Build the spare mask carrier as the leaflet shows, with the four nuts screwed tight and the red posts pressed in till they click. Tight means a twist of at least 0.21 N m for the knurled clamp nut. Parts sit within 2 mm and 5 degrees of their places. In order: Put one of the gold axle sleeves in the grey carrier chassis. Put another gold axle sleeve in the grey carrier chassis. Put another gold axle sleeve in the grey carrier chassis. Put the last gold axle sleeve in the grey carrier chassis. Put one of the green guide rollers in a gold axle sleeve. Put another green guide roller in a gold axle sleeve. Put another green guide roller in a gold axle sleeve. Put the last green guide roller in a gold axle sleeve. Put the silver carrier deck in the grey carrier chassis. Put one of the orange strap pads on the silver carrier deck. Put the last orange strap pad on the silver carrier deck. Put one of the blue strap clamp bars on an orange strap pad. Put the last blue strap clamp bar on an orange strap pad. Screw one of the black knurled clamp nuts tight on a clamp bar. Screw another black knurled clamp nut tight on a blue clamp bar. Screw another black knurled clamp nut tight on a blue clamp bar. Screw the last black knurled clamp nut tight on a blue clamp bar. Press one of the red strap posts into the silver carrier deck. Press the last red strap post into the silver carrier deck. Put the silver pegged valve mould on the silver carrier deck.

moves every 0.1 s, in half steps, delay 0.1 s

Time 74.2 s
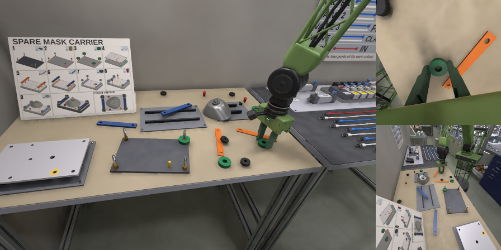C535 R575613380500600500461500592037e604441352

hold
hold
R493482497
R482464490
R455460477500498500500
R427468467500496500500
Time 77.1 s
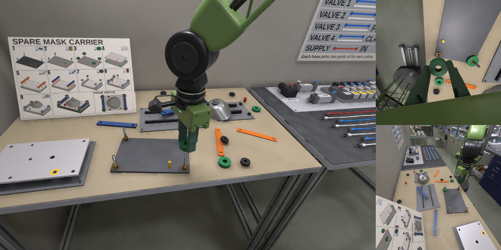C535 R504589348500600499453500588037e579443317

R497572501
R501554498
R501544498
R500538500
R500528500
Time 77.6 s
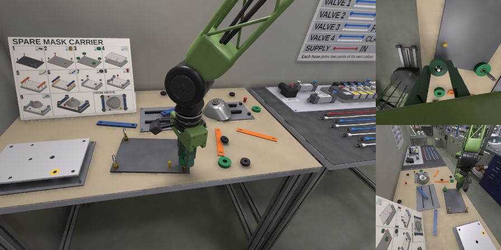C535 R504604347500600500453500588037e571451319

R500522500
R500520500
R500518500
R500510500
hold
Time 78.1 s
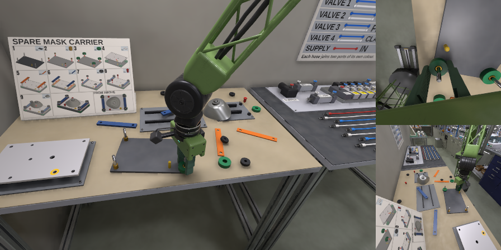C535 R504611347500600500453500588037e568455321

hold
R500500500
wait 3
R500500500500500500514
R500500500500500500511
hold
hold
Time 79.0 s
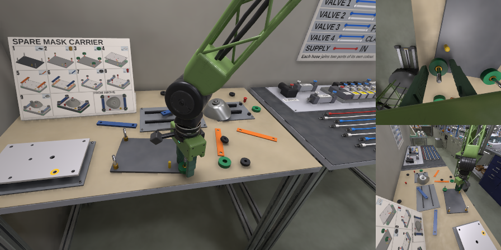C535 R504611347500600501453500588049e568455321

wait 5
R502500501
hold
hold
hold
R502482501
R508464501500504500500
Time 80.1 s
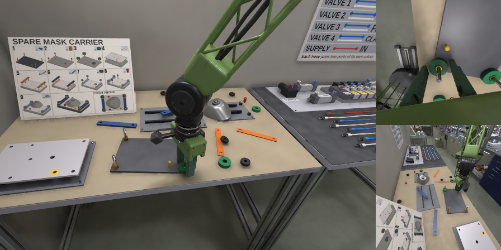C535 R505611347500600500453500588049e568455321

R524460506500522500500
R537472509500542500500
R547486513500554500500
R554496512498560499504
R557504513498562499500
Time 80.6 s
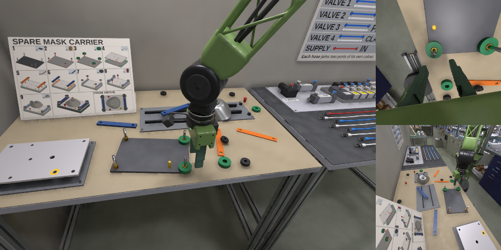C535 R513603350500600500484500599049e576448321

R558504516500562500500
R559502514500562500500
R557504513500562500500
R553504513500556500500
R546502510498548499500
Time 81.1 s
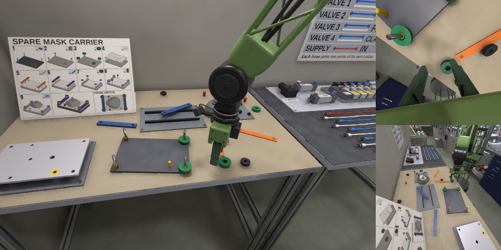C535 R529604354500600500542500591053e583443325

R533502509498536499500
R524502506500524500500
R510502502
hold
hold
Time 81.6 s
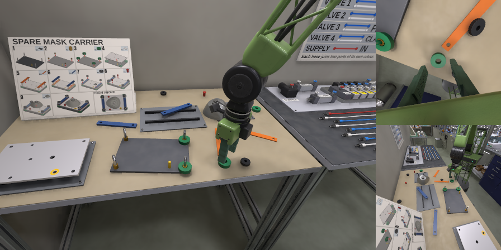C535 R536605356499600499563501578053e586441328

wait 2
R500506500501504498500
R500512500501506498500
R500520500500506500500
R500522500500504500500
R499528502
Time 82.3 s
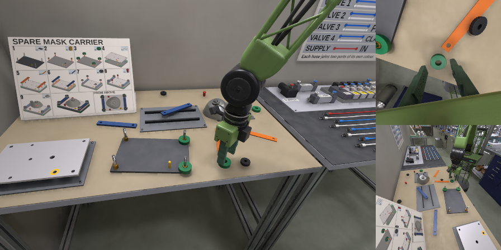C535 R536607356500600500565500576053e585443328

R498532499500502500500
R500522500
hold
hold
hold
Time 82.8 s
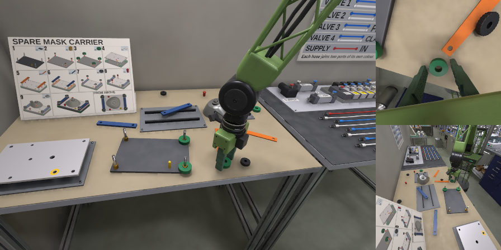C535 R535613356500600500566500575053e581447330

R500500500500500500460
R500500500500500500460
R500500500500500500460
R500500500500500500460
R500500500500500500490
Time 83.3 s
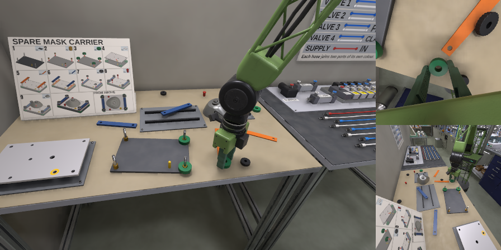C535 R535613356500600500566500575039e581447330

R500500500500500500490
R500500500500500500490
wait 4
R490480502
R475460507
R444460514500498500500
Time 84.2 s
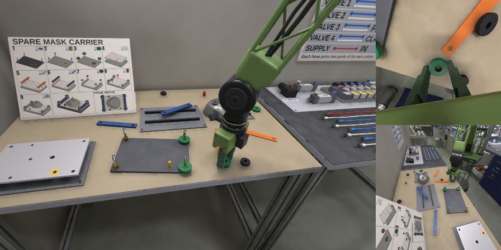C535 R535611356500600500566500575039e582446330

R415472523500496500500
R399478529
R399476529500498500500
R399476529
R399478529501496503500
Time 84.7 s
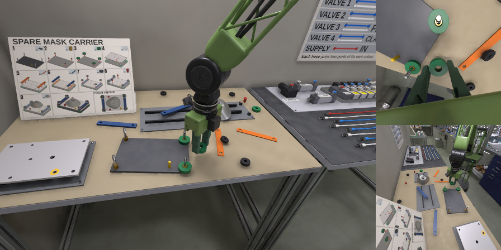C535 R510602362501600499564500576039e575452329

R399476529501496503500
R398478527
R397480528500498500500
R399478529499496502500
R399478529499496502500
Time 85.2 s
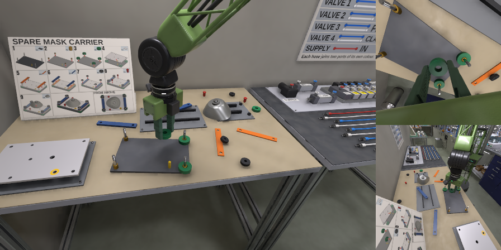C535 R482595370501600499562500578039e564465330

R400478527
R407482526502498501500
R416484524501496503500
R438486518
R460492512
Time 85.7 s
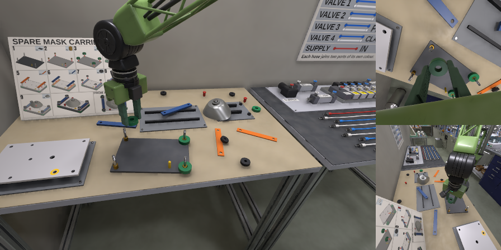C535 R459590376501600499560500580039e554479333

R481496505
R495500502500500500500
hold
hold
R500500500
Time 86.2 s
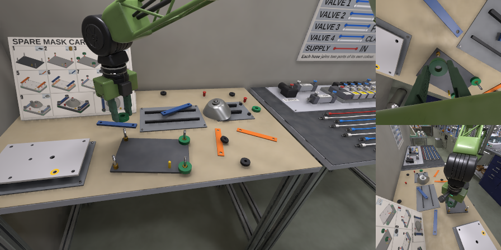C535 R454589378500600499560501580039e552483333

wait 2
R498532499
R499562497501500498500
R498570499
R498554499502500501500
R501544498
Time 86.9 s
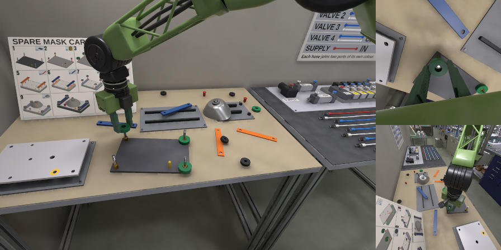C535 R453600377501600500560500580039e549489334

R501538498
R500526500
R499520502
R500520500
R500520500
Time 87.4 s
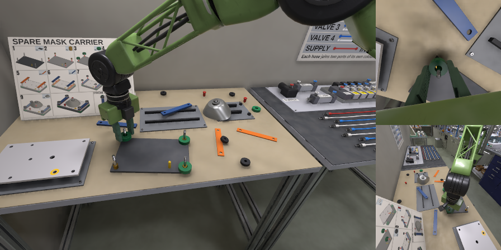C535 R453609377500600500560500580039e547493335

R500512500
hold
hold
R500502500500500500514
R500502500500500500510
hold
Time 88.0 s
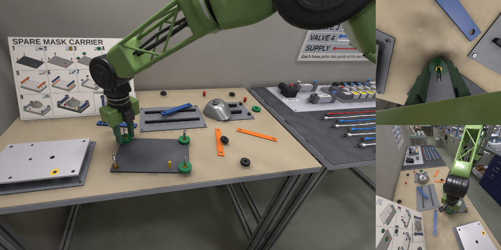C535 R453611377500600500560500580039e547494335

hold
hold
hold
R500478500
R504452502
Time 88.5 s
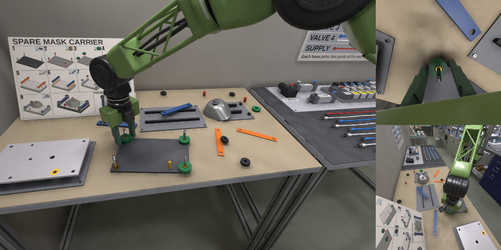C535 R453611377500600500560500580049e546494335

R520428509
R540426519
R565446532
R583474539500500500503
R594492544
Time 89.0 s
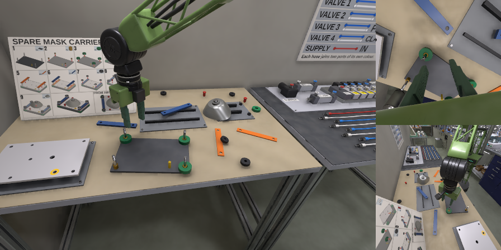C535 R464595382500600500560500580049e555481336

R596496545
R596498545
R596498545
R596496545
R594498546
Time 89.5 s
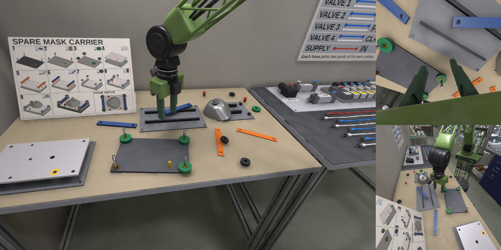C535 R490594395500600500560500580052e570466344

R594500546
R596498545
R597498543
R596498545
R596498545498500499500
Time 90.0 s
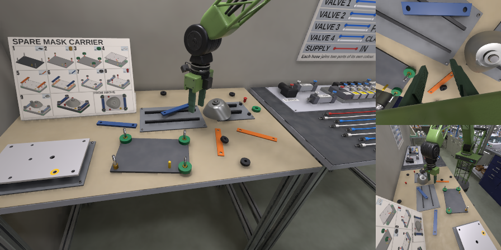C535 R516594407500600500560500580052e584457352

R595498546
R596498545
R594498544
R594498546
R596498545
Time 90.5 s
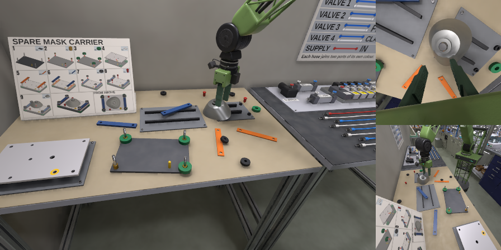C535 R542594420500600499560501580052e599451360

R596498545
R596498545
R596498545
R596498545
R594502546
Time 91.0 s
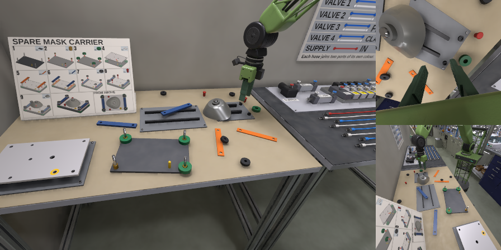C535 R568593433500600499560501580052e615446368

R591510542
R569534531
R543556520
R518556510
R506538502
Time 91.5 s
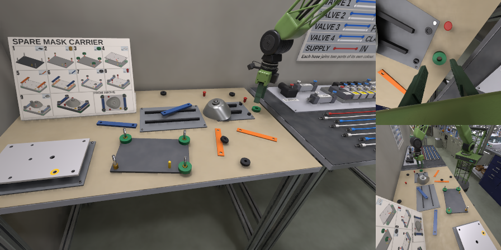C535 R587602441500600499560501580052e625448377

R500518500
hold
R500500500
hold
hold
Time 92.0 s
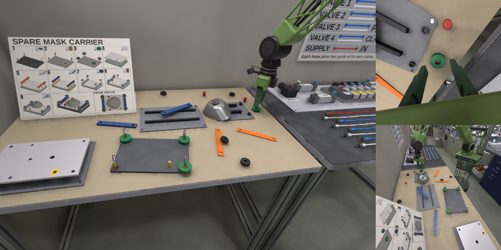C535 R587605441500600499560500580052e624451380

hold
R498514499
R498528499502500501500
R498536499
R501534498
R500522500
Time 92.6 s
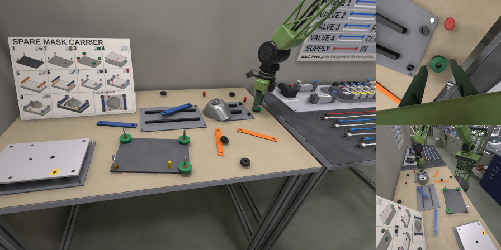C535 R587610441500600500560500580052e622454382

hold
hold
hold
R500500500500500500460
R500500500500500500460
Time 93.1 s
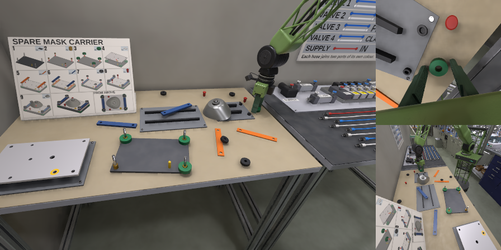C535 R587613441500600500560500580052e621456383

R500500500500500500460
R500500500500500500460
hold
hold
hold
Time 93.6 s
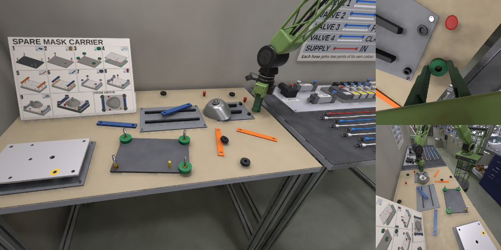C535 R587613441500600500560500580039e621456383

hold
R496478498
R488454493
R465440479500494500500
R442442467500488500500
R425450456498486499500
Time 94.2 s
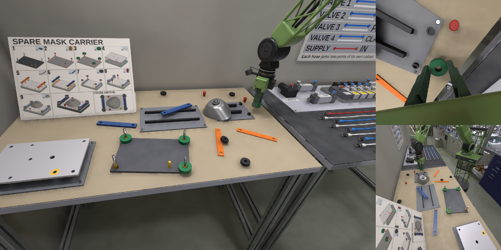C535 R583605439499600500558500581038e621451378

R419456451500484500500
R422466454500484500500
R431468458497486501500
R448476469497490501500
R466486482499494502500
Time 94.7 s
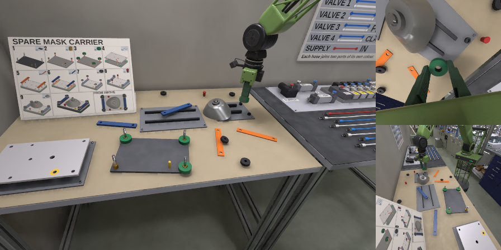C535 R561592426500600500545501589038e612445364

R484494491
hold
hold
hold
B500501501
B504506508
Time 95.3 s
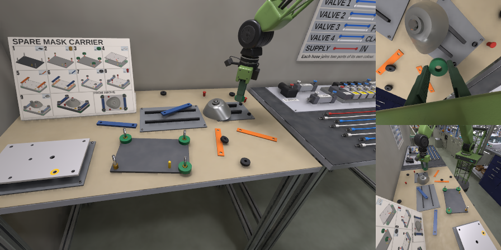C535 R558591424499600499544501590038e611445363

B512515522
R496502498501500498500 B521527538
B530536552
B537541561
B541543566
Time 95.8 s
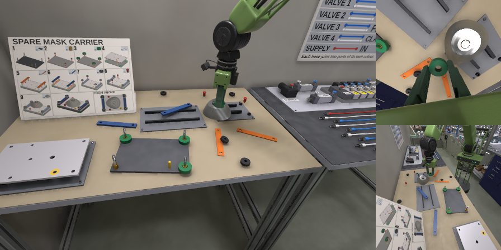C535 R529591406499600500534501594038e587445351

B544541567
B544537564
B540531557
B533523546
B523515533
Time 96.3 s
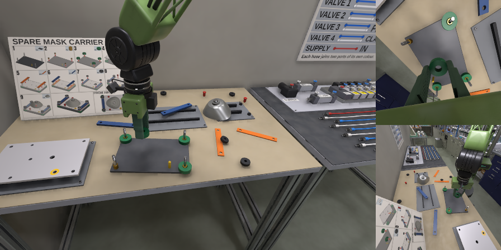C535 R467591358500600500511500599037e537445318

B512507517
hold
hold
hold
hold
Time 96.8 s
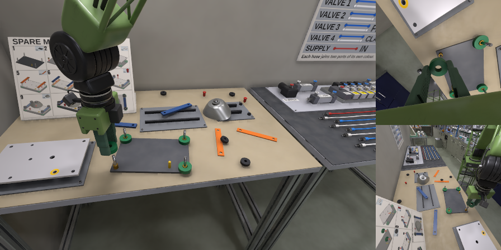C535 R454591345500600499505501600037e526445309

hold
hold
R499492508
R498486514500502500500
R500490511
hold
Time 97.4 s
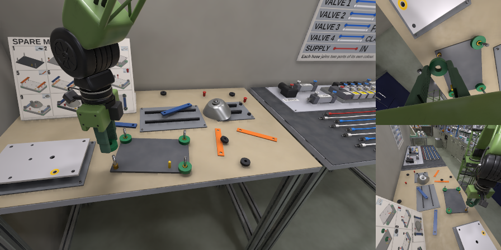C535 R454589347500600499506501600037e527444310

hold
hold
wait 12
R503530499
R504558500
R502566501
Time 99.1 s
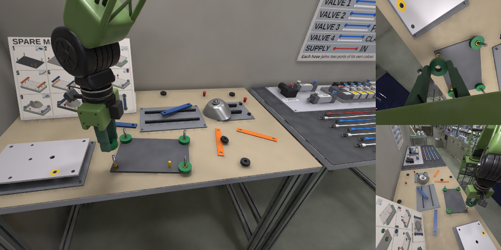C535 R454591346500600500505500600037e526445310

R503552499502500501500
R501544498
R498536499
R500528500
R500522500
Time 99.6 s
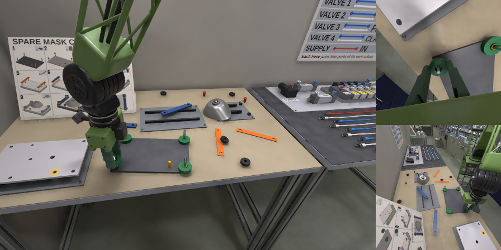C535 R454606346500600500505500600037e520453313

R500520500
R500520500
hold
hold
hold
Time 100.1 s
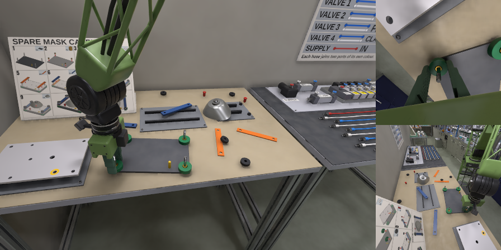C535 R454611346500600500505500600037e517456315

R500502500
hold
hold
R500502500500500500515
R500502500500500500511
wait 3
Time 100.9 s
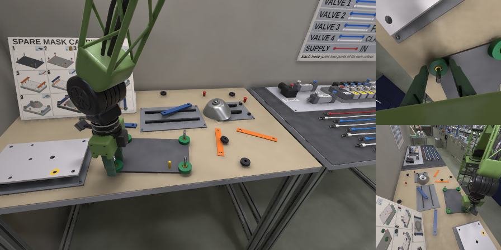C535 R454611346500600500505500600048e517456315

hold
R498476499
R493452495502500501500
R480446490514498502500
R468460489529496503500
R465478490533496505500
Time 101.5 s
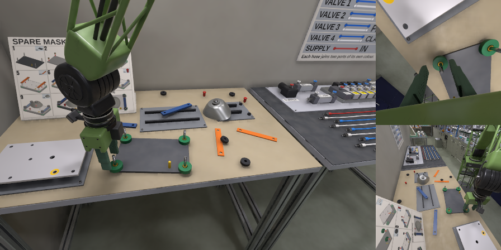C535 R451602345498600507505493600048e520451310

R469490491533496505500
R470500489531494504464
R467502486531494504500
R468502489533496505500
R466504488533496503500
